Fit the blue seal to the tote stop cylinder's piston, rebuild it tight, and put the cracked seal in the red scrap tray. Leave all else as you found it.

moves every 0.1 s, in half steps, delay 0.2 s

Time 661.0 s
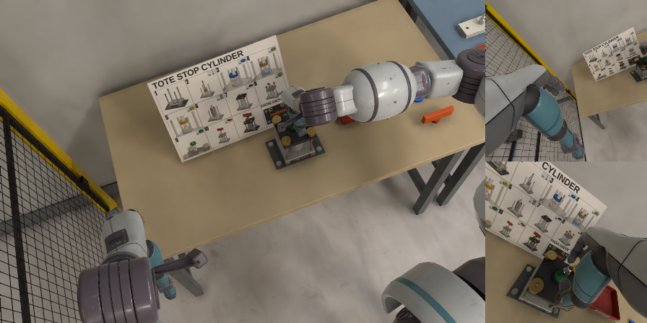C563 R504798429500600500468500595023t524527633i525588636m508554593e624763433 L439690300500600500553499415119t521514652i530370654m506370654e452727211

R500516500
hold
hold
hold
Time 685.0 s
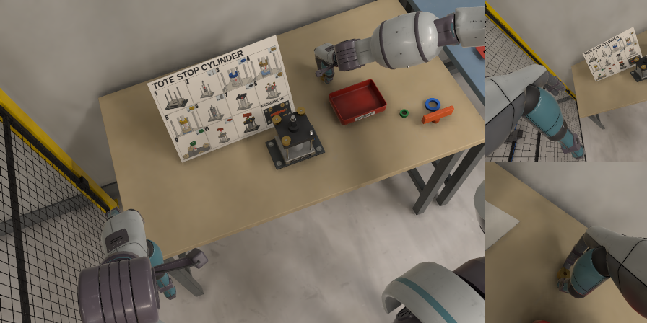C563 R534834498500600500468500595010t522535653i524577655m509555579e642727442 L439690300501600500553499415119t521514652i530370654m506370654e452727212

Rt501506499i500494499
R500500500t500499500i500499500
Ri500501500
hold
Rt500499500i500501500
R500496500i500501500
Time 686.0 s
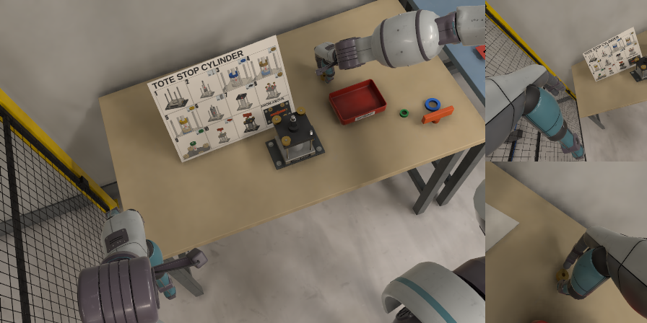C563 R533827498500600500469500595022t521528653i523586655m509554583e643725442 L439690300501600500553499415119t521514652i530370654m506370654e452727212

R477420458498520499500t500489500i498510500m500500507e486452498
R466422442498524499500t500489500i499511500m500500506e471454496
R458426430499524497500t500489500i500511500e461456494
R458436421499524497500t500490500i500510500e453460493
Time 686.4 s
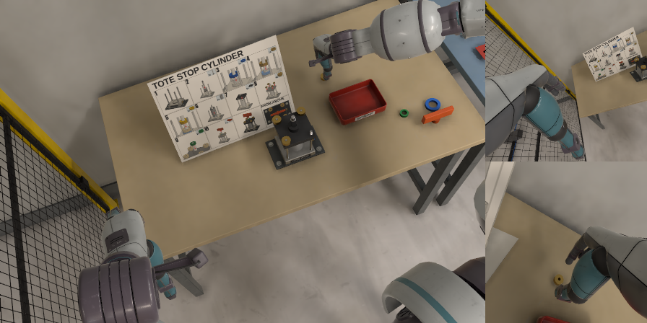C563 R529812490499600500482500598039t521516653i521598655m509554591e640715442 L439690300500600500553499415119t521514652i530370654m506370654e452727211

R455444418499524497500t500495500
R452448414499524497500
R449456411499524497500e432474486
R447460410499526497500e425478483
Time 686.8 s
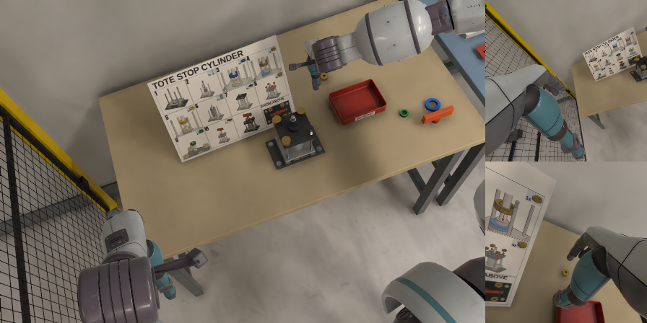C563 R519798470499600500502500600053t521508653i521608655m509554593e630708440 L439690300500600499553499415119t521514652i530370654m506370654e452727211

R448466408499526497500e422480480
R446470407499524497500e421486477
R446476407501524498500e416490473
R445482405499524497500e413496469
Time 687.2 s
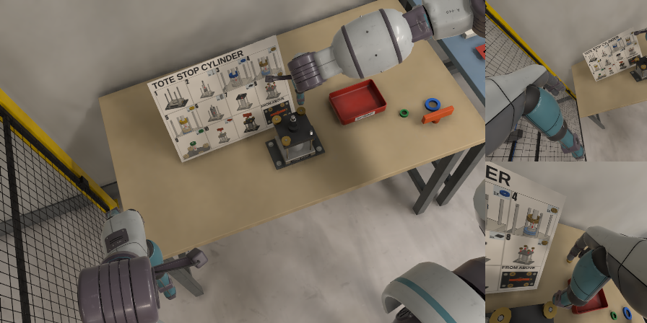C563 R508791450499600500520500598053t521508653i521608655m509554593e615704436 L439690300500600499553499415119t521514652i530370654m506370654e452727211

R444490402499524497500e410504466
R445504405499524497500e409516463
R453526421500522500500e421526466
R465542444500518500500
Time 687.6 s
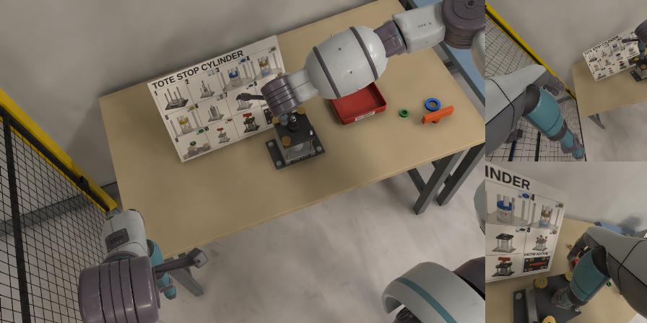C563 R498790433499600500536500593053t521508654i521608655m509554593e596705429 L439691300500600499553499415119t521514652i530370654m506370654e452727211

R484534471498512499500
R495512491
R500500500500500500500
hold
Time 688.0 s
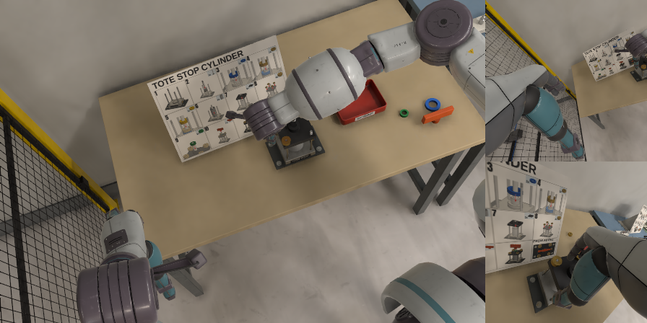C563 R493796425499600500544501590053t521508654i521608655m509554593e588710426 L439691300501600499553499415119t521514652i530370654m506370654e452727211

R501502498
R498518499
R493534501
R479528508
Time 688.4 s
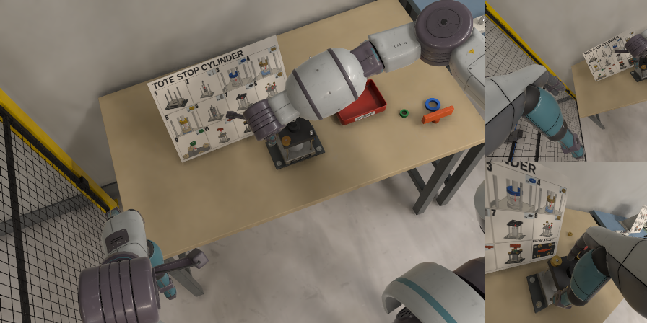C563 R493797425499600500544500590053t521508654i521608655m509554593e588711425 L439690300500600500553499415119t521514652i530370654m506370654e452727211

R465510516
R456500512e464502478
R454500502
R456498486i502494500
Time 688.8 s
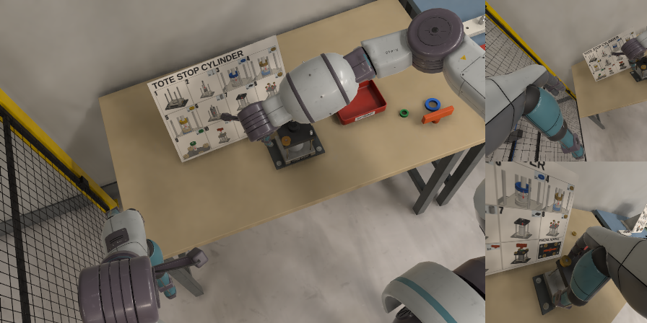C563 R487801427500600499544500590055t521508654i520613654m509554593e582714422 L439690301500600499553499415119t521514652i530370654m506370654e452727212

R463498469i501492501
R489500460i500490501
R518500464i499492500
R537498479i499498500e522492516
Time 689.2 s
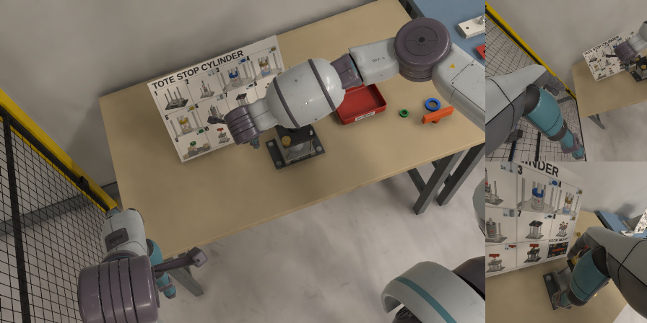C563 R480801422500600500544500590053t521508653i522607655m509554593e577715418 L438691300501600499553499415119t521514652i530370654m506370654e452727211

R544500495i499502500e529488519
R542502514i499505500e533488520
R533502529i499508500e531494520
R510502539i500511499
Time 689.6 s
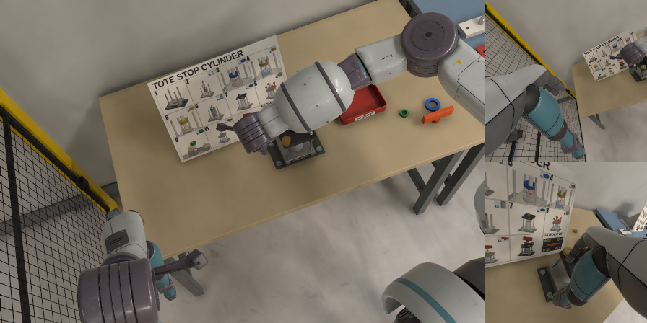C563 R490800421499600500544500590049t521508654i521600655m509554593e582713422 L439690300500600500553500415119t521514652i530370654m506370654e452727211

R483502540i501511499
R463502526
R454500506i502501500
R454500485i502498501
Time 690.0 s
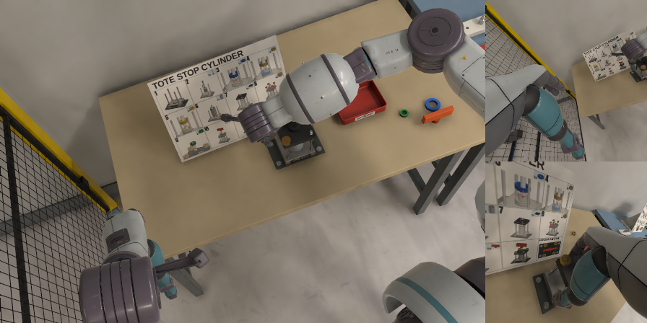C563 R487801427500600500544501590056t521508654i521614654m509554593e583714422 L439690301500600499553499415119t521514652i530370654m506370654e452727212

R464500467i501495501
R490500461i500493501e483496488
R518500464i499491500e504488502
R537500479i498494500
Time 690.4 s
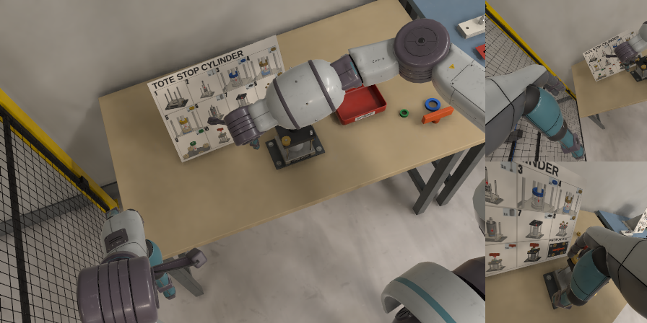C563 R480801422500600500544500590055t521508653i524612655m509554593e576715418 L438691300501600499553499415119t521514652i530370654m506370654e452727211

R546500494
R544502514i498503500
R535500530i498506500
R510502539i498509500
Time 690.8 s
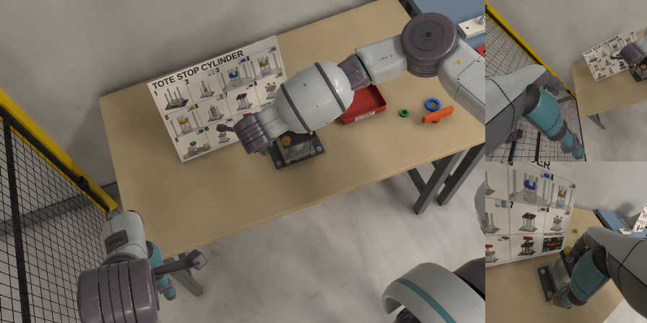C563 R489800420499600500543500590049t521508653i522600655m509554593e582713422 L439690300501600500553499415119t521514652i530370654m506370654e452727211

R481502540i500510499
R461502525i501507499
R454500506e464502478
R456500486i502497501e461500475
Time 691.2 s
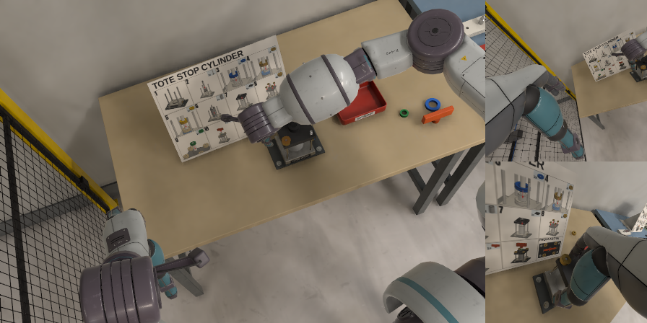C563 R487801427500600500544501590056t521508654i519614654m509554593e583714422 L439690301500600499553499415119t521514652i530370654m506370654e452727212

R463498469i502493501e464502476
R489496460i501490501e483498488
R518500462i500489501
R536500476i498493501
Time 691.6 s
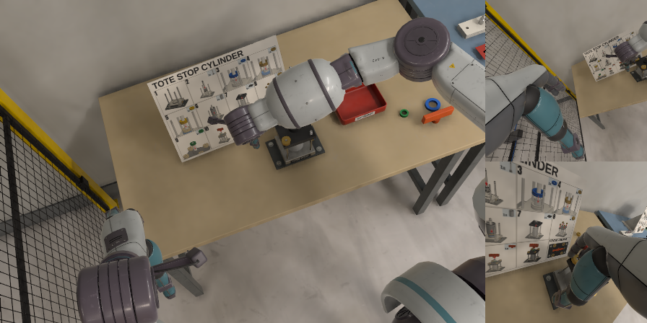C563 R481801422500600500544500590055t521508653i524612654m509554593e576714418 L438691300501600499553499415119t521514652i530370654m506370654e452727211

R546502494i497498500
R541500515
R534502532i498505500
R508502538i499507500e514494508
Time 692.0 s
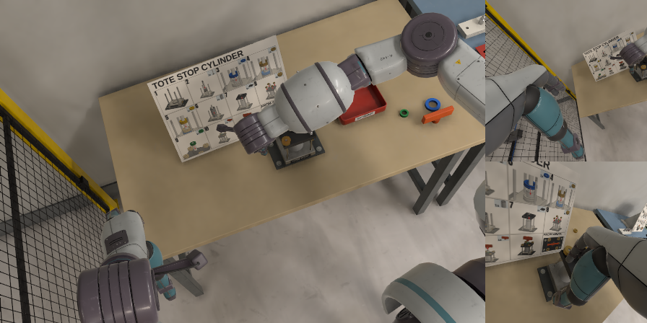C563 R489800420499600500543500590049t521508654i521600655m509554593e583714422 L439690300501600500553499415119t521514652i530370654m506370654e452727211

R482502538i500509500
R461500525i501506499
R451502508
R453500487
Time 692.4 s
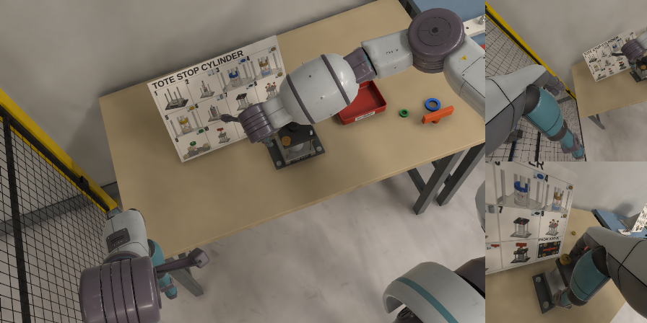C563 R488801427500600500545500589055t521508654i519613654m509554593e583714422 L439690300500600499553499415119t521514652i530370654m506370654e452727212

R463500469i502493501
R490500461i501490501
R516500461i500490501e504490502
R536498476i499494501
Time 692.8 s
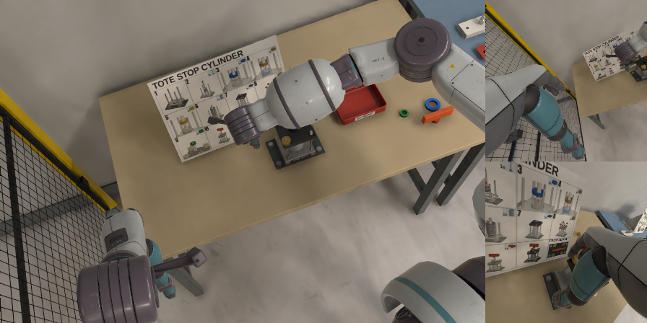C563 R480801422500600500544500590054t521508653i523610654m509554593e577715419 L438691300501600499553499415119t521514652i530370654m506370654e452727211

R544498493i498499500
R544502514
R535502530i498506500
R510502539i499509500
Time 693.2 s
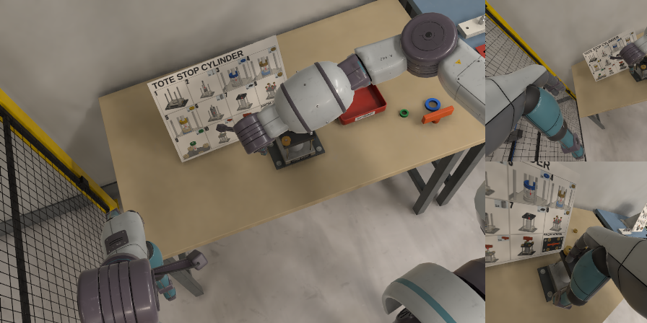C563 R490800420499600500543500590048t521508654i522599655m509554593e582713422 L439690300501600500553499415119t521514652i530370654m506370654e452727211

R483502540i500510500
R462502527i501507499
R453500508e464504478
R454500485i502498500e461500475
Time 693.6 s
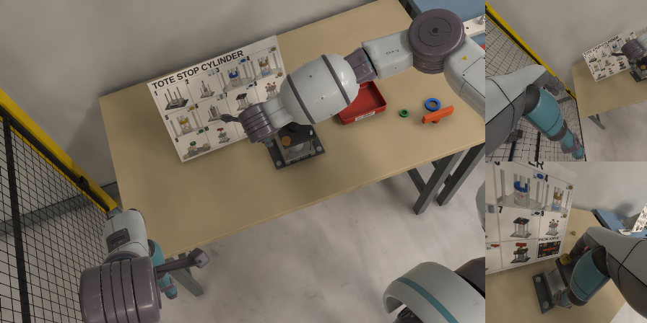C563 R488801427500600500545500590055t521508654i520613654m509554593e583714423 L439690301500600499553499415119t521514652i530370654m506370654e452727212

R464500467i501495501e464502476
R490498461i500492501e483498488
R518498464i499493501
R537498479
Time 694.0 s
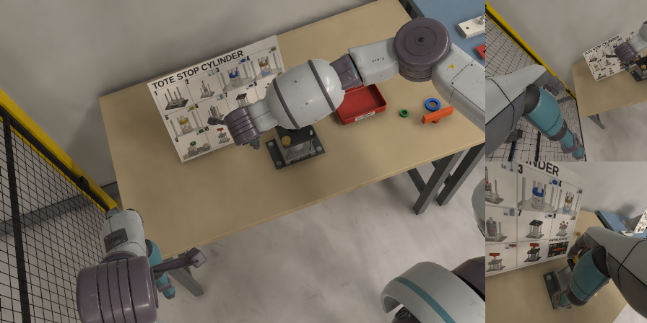C563 R481801421500600500543500590052t521508653i523607655m509554593e576714418 L438691300501600500553499415119t521514652i530370654m506370654e452727211

R544500495
R541502515
R532502531i499505499
R507500540i499507499
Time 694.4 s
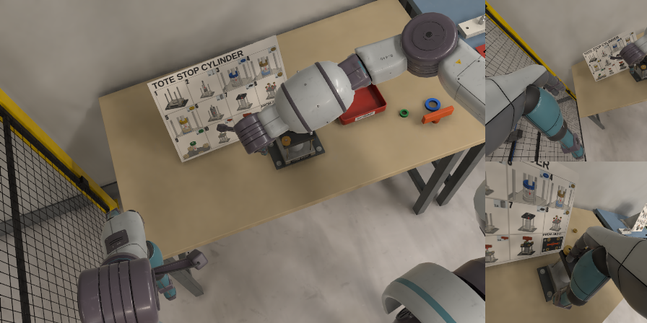C563 R490800421499600500544500590050t521508653i521603655m509554593e582714422 L439690300501600500553499415119t521514652i530370654m506370654e452727211

R481500535i500506499e492498494
R463500521
R454500506i502499500
R454500485i502496501
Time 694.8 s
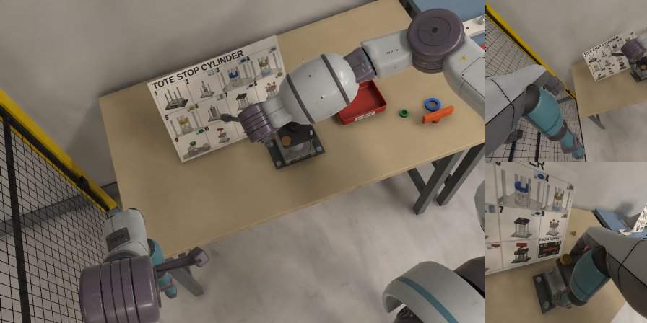C563 R486801427500600500544501590056t521508654i520614653m509554593e582714422 L439690301500600499553499415119t521514652i530370654m506370654e452727212

R463498469i501493501
R490500461i499491501
R519500465e505494504
R537500479i499499500e520490515
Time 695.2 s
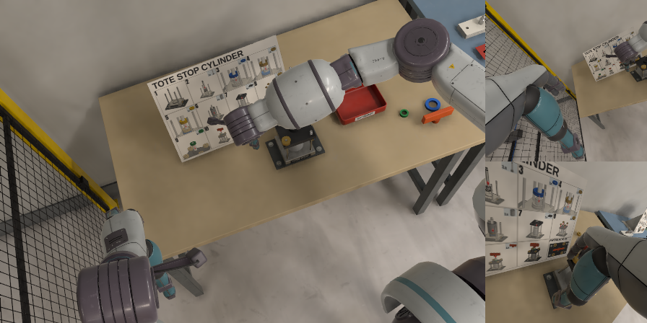C563 R480801422500600500544500590053t521508653i522608654m509554593e577715418 L438691300501600499553499415119t521514652i530370654m506370654e452727211

R543500497e529488519
R541500515i499504500
R534500532i500506500
R527502540i500506500
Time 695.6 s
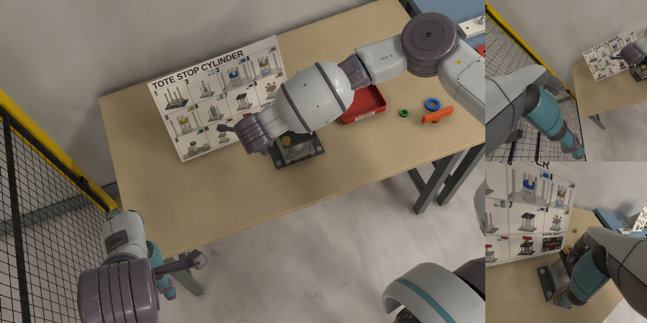C563 R490800421499600500544500590051t521508654i521605655m509554593e582713422 L439690300500600500553500415119t521514652i530370654m506370654e452727211

R518498540i501504500
R510496524i501500500
Ri500499500
hold
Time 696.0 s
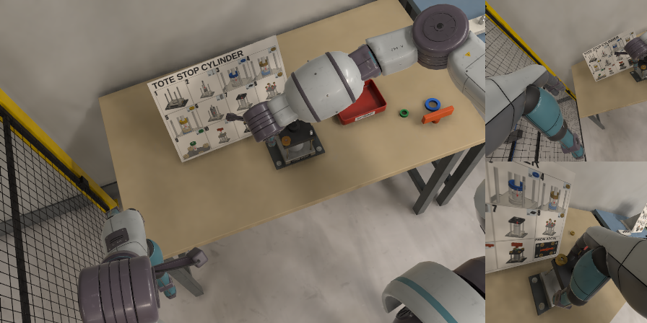C563 R493800427499600500544501590053t521508654i522610655m509554593e588713426 L439690301501600500553499415119t521514652i530370654m506370654e452727212

hold
R498502521t500501500i500499500
R498502540501500498500t500504500i500495500
R496502540t500508500i500492500e498496499
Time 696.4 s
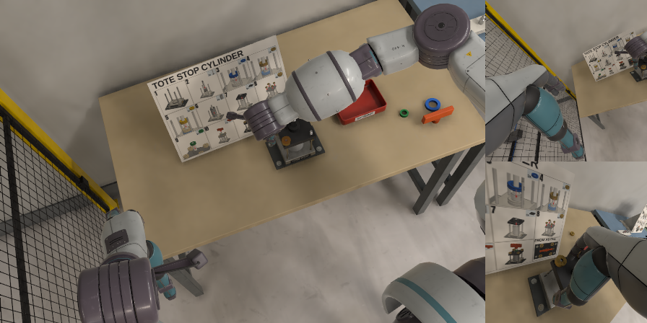C563 R493800430500600500544500590052t521508653i521608655m509554593e588713426 L439690300501600500553499415119t521514652i530370654m506370654e452727211

R491500527t500510500i500490500
R493498512t500510500i500490500
Rt500510500i501489500
Rt500509500i501489500
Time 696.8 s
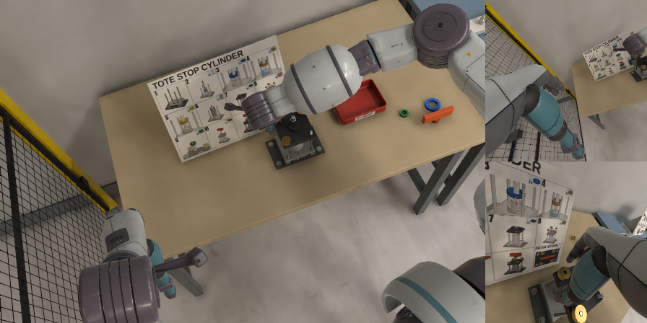C563 R492800435500600500544500590037t521518654i521597655m509554593e587712425 L439690300500600500553499415119t521514652i530370654m506370654e452727212

Rt500509500i501489500
Rt500510500i501489500
Rt500510500i501489500
Rt500511500
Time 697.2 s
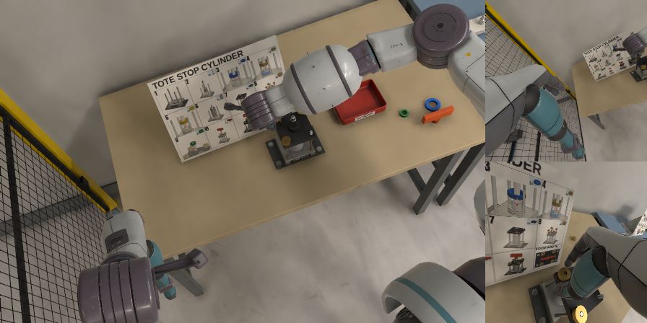C563 R492800435500600500544500590016t521531654i523582655m509554593e588713425 L439690300500600500553499415119t521514652i530370654m506370654e452727211

R500500500i500499500
Rt501502498i501496498m500500499
R500500500500498500500t501505497i502490497m500500496
R499496502500488500500t501508497i502487496
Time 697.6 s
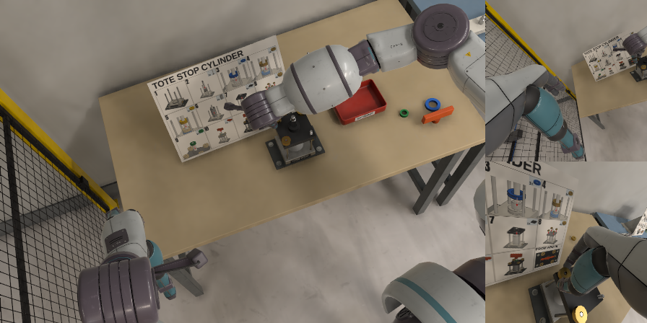C563 R492800435500600500544500590010t521536654i523580655m509554592e588712425 L439690300501600500553499415119t521514652i530370654m506370654e452727211

R500488500500476500500m500500496
R498484499500470500500t501510498m500500496
R500482500499472502500m500500496
R500476500499480502500m500500496
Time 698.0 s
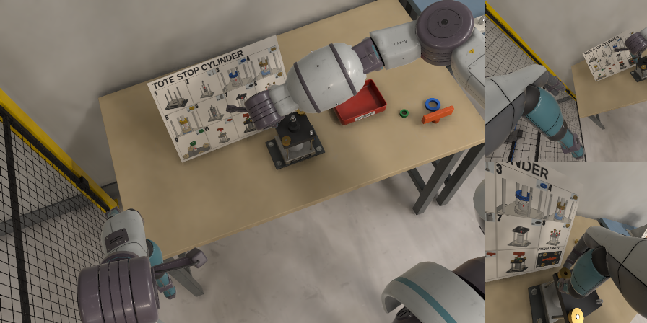C563 R492798435501600500527500596010t522535653i524578654m509555586e591710427 L439690300501600500553499415119t521514652i530370654m506370654e452727212

R500472500m500500496e512476503
R500482500500498500500
Rm500500496
R500500500
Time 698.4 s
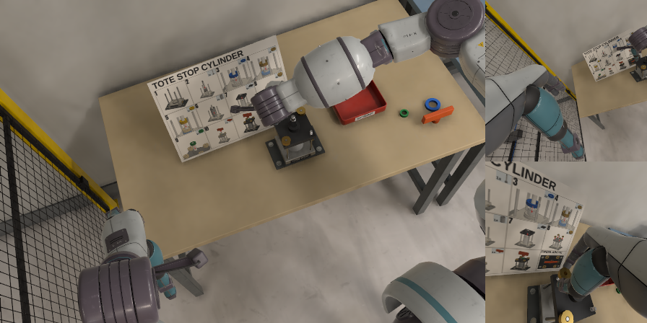C563 R491793435500600500521500598010t522535653i524577654m509555582e594706428 L439690300500600500553499415119t521514652i530370654m506370654e452727211

hold
Rm500501499
hold
hold
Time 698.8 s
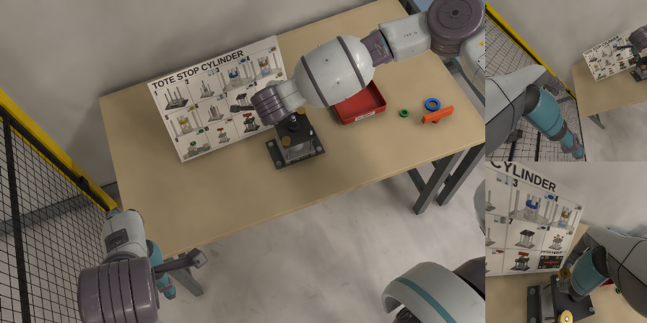C563 R492793435500600500521500598010t522535653i524577654m509556579e594706428 L439690300501600500553499415119t521514652i530370654m506370654e452727212

R503500499
hold
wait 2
R523484527500502500500
R551474554500506500500
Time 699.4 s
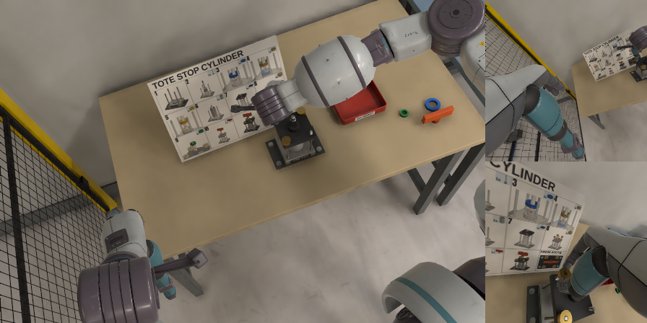C563 R492794435500600500521500598010t522535653i524577654m509556579e594706428 L439690300501600500553499415119t521514652i530370654m506370654e452727212

R569484573500508500500e571486528
R576506578498508499500e567496526
R576520578498508499500e570504525
R572526576500508500500e569508523
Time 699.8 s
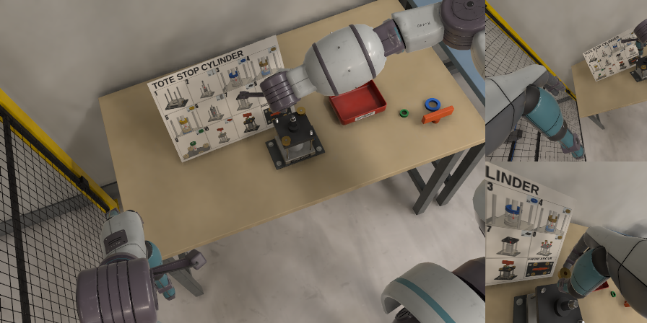C563 R503791446500600500525500597010t522535653i524577654m509556579e607704434 L439690300501600500553499415119t521514652i530370654m506370654e452727212

R570528575502508501500e561514520
R573534574500506500500e564518518
R573536574500506500500e558520516
R571538574500508500500e555518513
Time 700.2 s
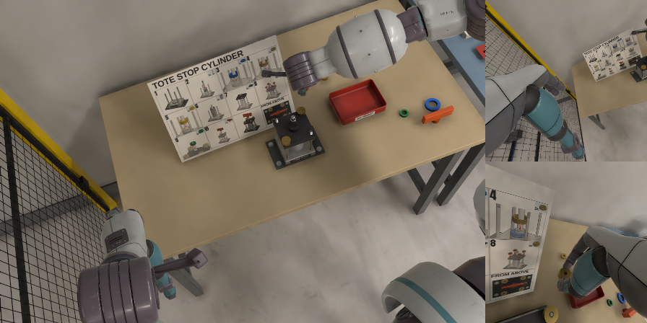C563 R520797465500600500531500595010t522535653i524577654m509556579e621707438 L439691300501600500553499415119t521514652i530370654m506370654e452727211

R570544571500508500500e552524511
R568548570502508501500e546524509
R568558566502508501500e538526508
R561558565502508501500
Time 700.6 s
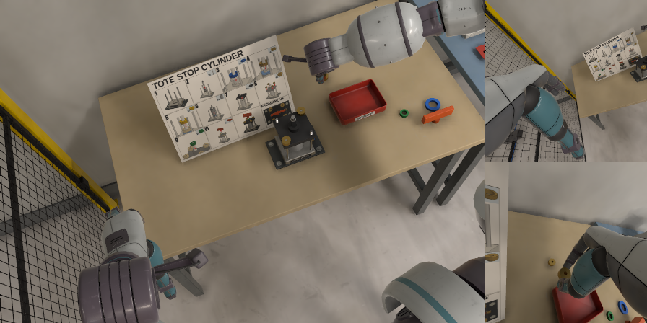C563 R533805479500600499536501593010t522535653i524577654m509556579e632712441 L439690300501600500553499415119t521514652i530370654m506370654e452727212

R556564557500506500500
R547562548500506500500
R533556536502506501500
R519548521502504501500e500524500
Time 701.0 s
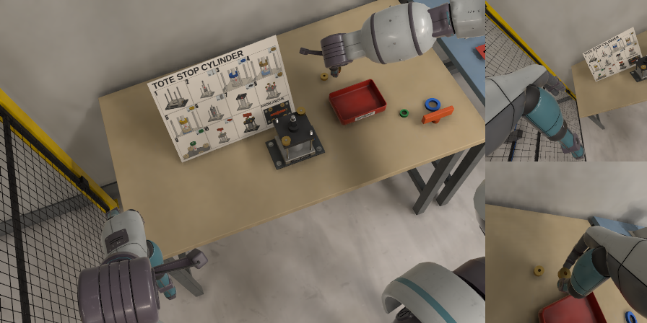C563 R547820494500600499541501591010t522535653i524577654m509556579e638720442 L439690300500600500553499415119t521514652i530370654m506370654e452727212

R511538511e494514499
R504530506503502499500
R501524503
R502522501500502500500
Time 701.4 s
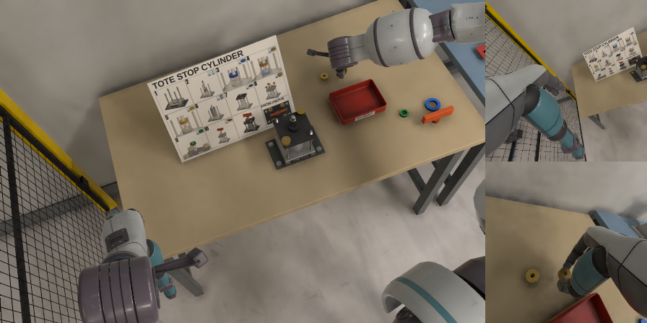C563 R550828497500600499543501590010t522535653i524577654m509556579e637724442 L439690300500600500553499415119t521514652i530370654m506370654e452727211

R502520501
R500518500
R498510499
hold
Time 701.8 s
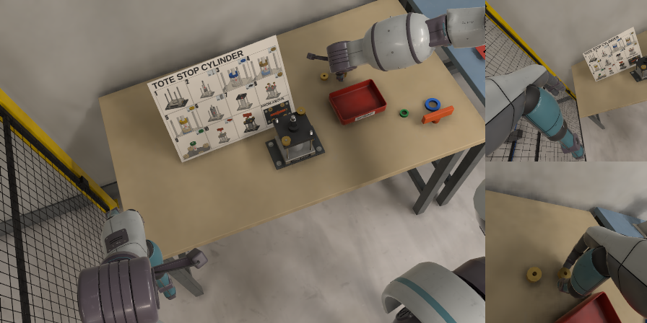C563 R550833497500600500544500590010t522535653i524577654m509556579e636727442 L439690300500600500553499415119t521514652i530370654m506370654e452727212

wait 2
Rt500508498i501492498
R500500500t500503499i500497499
Rt500499500i500501500
hold
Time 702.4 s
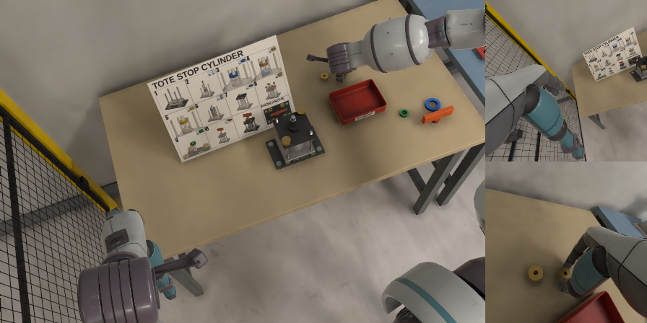C563 R550834497500600500544500590011t522535653i523578654m509556579e636727442 L439690300501600500553499415119t521514652i530370654m506370654e452727211

Rt500499500i500501500
R502498501i500501500
R502480501500498500500t500497500i499503500
R499458497500496500500t500494500i499508500m500499504
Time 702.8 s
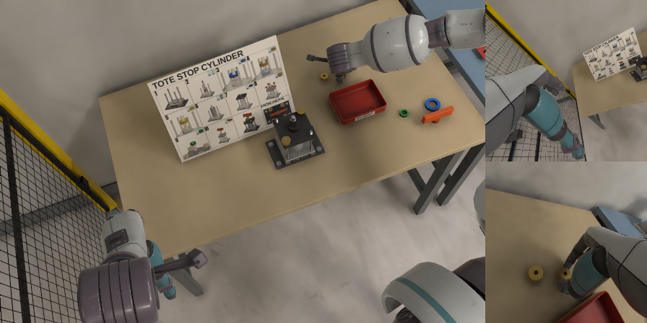C563 R550834497500600500544500590013t522533653i523579654m509556579e636727442 L439690300501600500553499415119t521514652i530370654m506370654e452727211

R493438491500488500500t500491500i499511500m500500507e521458502
R488430477500476500500t500489500i499512500m500500507e530450502
R481426464500468500500t500489500i499512500m500500508e532448501
R474424454500466500500t500489500i499512500m500499506e531446498
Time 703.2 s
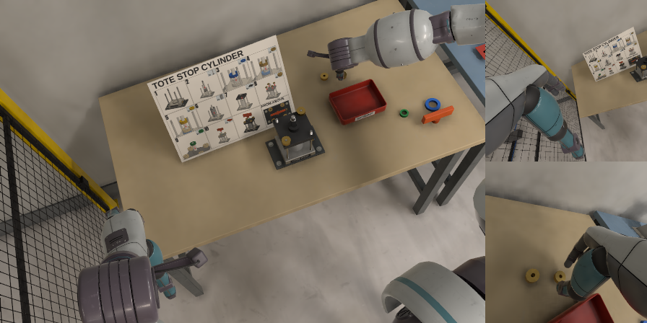C563 R549822495500600500535500594028t521524653i522591654m509555585e641720442 L439690300501600500553499415119t521514652i530370654m506370654e452727211

R467426445498464499500t500489500i500512500m500499505e525454498
R465428439498464499500t500490500i500510500e523458497
R466436436497464501500e519456495
R466436436497464501500e518458494
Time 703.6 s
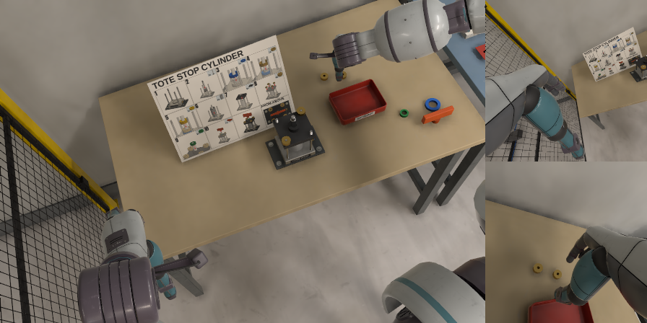C563 R543808485500600501513499599046t521512653i522604654m509554592e647709442 L439690300501600500553499415119t521514652i530370654m506370654e452727211

R465438433498464499500e513466495
R463444430498464499500e509468495
R459444428499464502500e507466494
R460448426497464501500e501474494
